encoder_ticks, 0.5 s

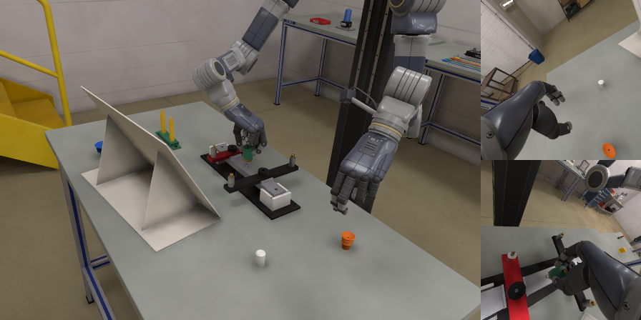R joints 14 35 -56 71 65 -95 -93, 379 -1 109, 0 0 -100, -69 73 0, 19, tips 15 28 124, 24 61 124, 7 64 125, -10 43 56, -22 42 51. L joints 70 12 -37 109 18 -82 -15, 421 398 195, 0 0 -100, -97 -24 0, 44, tips 15 -17 124, 23 -76 126, 6 -76 125, -10 -40 66, -21 -39 59. Torso joints 770. Base. Camera 962 792 635, -50 -71 -50, -83 55 5
2203,2448,1413,2853,2792,969,986,19,15,28,124,24,61,124,7,64,125,-10,43,56,-22,42,51,2850,2183,1632,3286,2255,1110,1880,44,15,-17,124,23,-76,126,6,-76,125,-10,-40,66,-21,-39,59,770,0,0,2048

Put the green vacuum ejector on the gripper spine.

2202,2434,1409,2821,2781,994,955,4,16,49,117,22,54,122,6,51,119,-11,43,55,-21,41,51,2850,2184,1632,3285,2255,1111,1880,45,15,-18,124,24,-77,126,6,-77,125,-10,-40,66,-21,-39,58,770,0,0,2048
